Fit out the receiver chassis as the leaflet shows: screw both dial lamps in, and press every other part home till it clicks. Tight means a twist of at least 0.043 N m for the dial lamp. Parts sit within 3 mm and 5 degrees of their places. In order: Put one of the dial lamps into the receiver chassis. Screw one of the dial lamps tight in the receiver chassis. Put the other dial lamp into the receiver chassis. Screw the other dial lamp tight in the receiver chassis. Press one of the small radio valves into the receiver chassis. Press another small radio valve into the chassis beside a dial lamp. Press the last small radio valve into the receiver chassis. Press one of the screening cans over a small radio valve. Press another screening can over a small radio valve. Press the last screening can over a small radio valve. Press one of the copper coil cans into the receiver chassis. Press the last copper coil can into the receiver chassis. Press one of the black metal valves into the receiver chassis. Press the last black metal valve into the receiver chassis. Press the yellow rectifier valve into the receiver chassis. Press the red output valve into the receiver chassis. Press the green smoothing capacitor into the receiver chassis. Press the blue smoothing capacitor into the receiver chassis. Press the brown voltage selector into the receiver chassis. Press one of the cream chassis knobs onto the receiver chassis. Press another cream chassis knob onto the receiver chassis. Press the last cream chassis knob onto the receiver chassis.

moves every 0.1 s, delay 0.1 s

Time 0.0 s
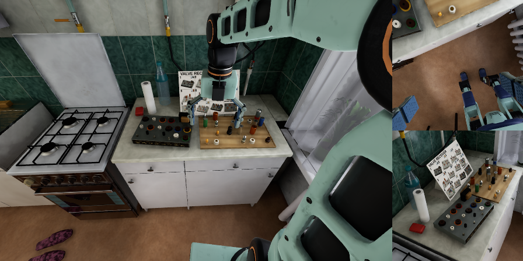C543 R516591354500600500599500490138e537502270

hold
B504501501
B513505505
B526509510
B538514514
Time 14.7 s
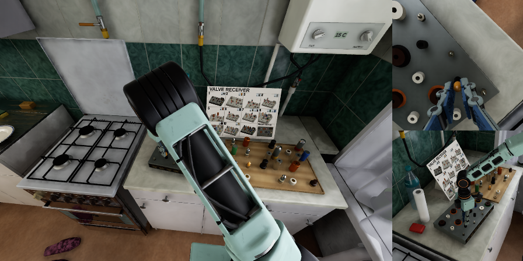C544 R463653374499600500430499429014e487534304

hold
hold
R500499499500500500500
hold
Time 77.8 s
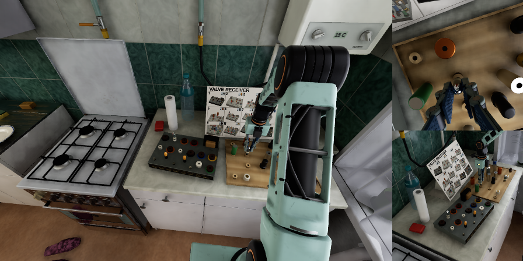C543 R569655384500600500599500485018e549529319

R475460501499498500500
R461461502499498500500
R447469503500498500500
R439479503500498500500
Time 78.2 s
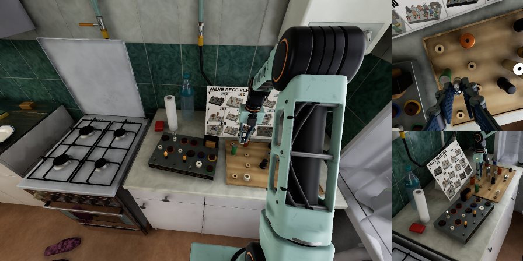C543 R553638385500600500599500488018e541521312

R436487504499498500500
R435492504499498500500
R435498504500498501500
R435501504500498501500
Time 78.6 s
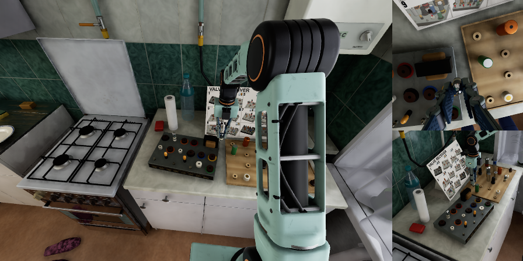C543 R528634387501600500600499491018e532520311

R436504503500498501500
R436505503500498500500
R435505502501498500500
R434506502501498501500
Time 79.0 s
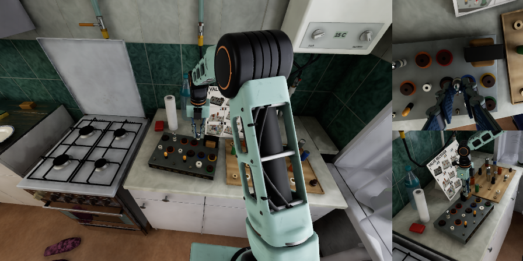C543 R500636388501600499600499494018e521524313

R434509502500497501500
R437511504
R440513505501498501500
R445514504501498501500
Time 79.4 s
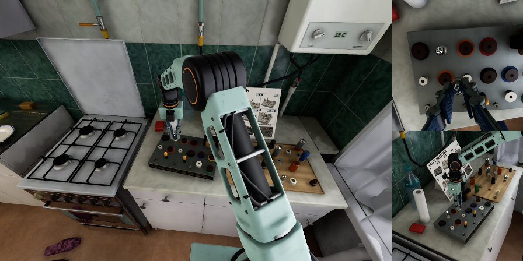C543 R471640389501600499600499497018e508533317

R454515502501498501500
R465516502501498501500
R480514502500498501500
R492511502
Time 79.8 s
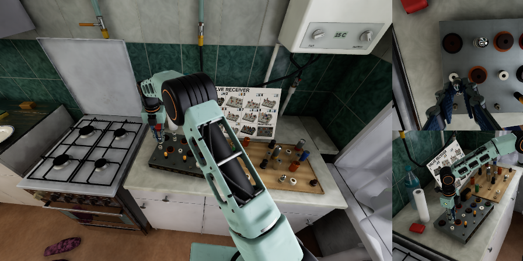C543 R453647391500600500600500501018e496545321

R498506501
hold
hold
R500500500
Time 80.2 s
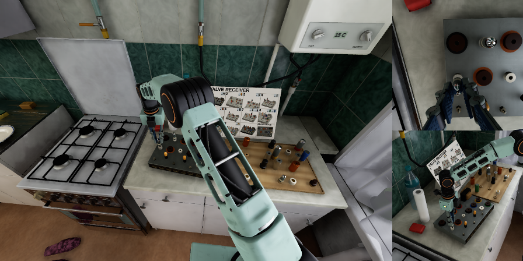C543 R452649391500600500600500501018e496546322

R500501500
R500503500
R501504500
R501505500
R500505500
